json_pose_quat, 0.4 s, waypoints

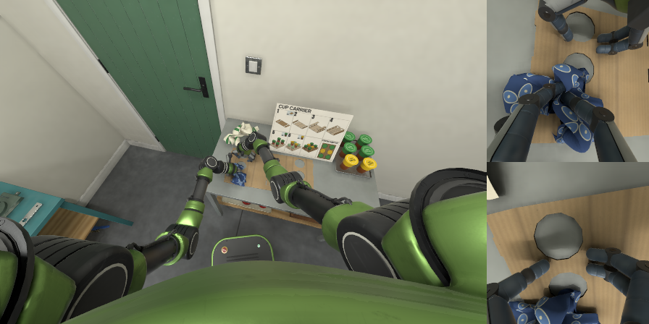R 639 -67 784, 1 0 -100, -34 -94 -1, 48, tips 0 -33 129, 12 32 130, -12 32 130. L 548 -6 813, 36 -27 -89, -32 -93 16, 5, tips 0 -3 143, 12 -12 151, -12 -37 146. Base. Head -6 60. Camera 98 -6 1684, 50 -5 -87, -10 -99 0
{"right": {"position": [0.639, -0.067, 0.784], "rotation": [0.003, -0.985, 0.171, -0.003], "gripper": 0.048, "thumb": [0.000, -0.033, 0.129], "index": [0.012, 0.032, 0.130], "middle": [-0.012, 0.032, 0.130]}, "left": {"position": [0.548, -0.006, 0.813], "rotation": [0.113, 0.962, -0.142, 0.202], "gripper": 0.005, "thumb": [0.000, -0.003, 0.143], "index": [0.012, -0.012, 0.151], "middle": [-0.012, -0.037, 0.146]}, "base": [0.000, 0.000, 0.000], "head": [-0.104, 1.046]}

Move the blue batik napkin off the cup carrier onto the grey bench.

{"right": {"position": [0.635, -0.069, 0.774], "rotation": [-0.009, -0.985, 0.171, 0.001], "gripper": 0.049, "thumb": [0.000, -0.034, 0.132], "middle": [-0.012, 0.032, 0.131]}, "left": {"position": [0.548, -0.007, 0.825], "rotation": [0.111, 0.957, -0.138, 0.231], "gripper": 0.000, "thumb": [0.000, -0.011, 0.139], "index": [0.012, 0.010, 0.141], "middle": [-0.012, -0.038, 0.146]}, "head": [-0.106, 1.044]}
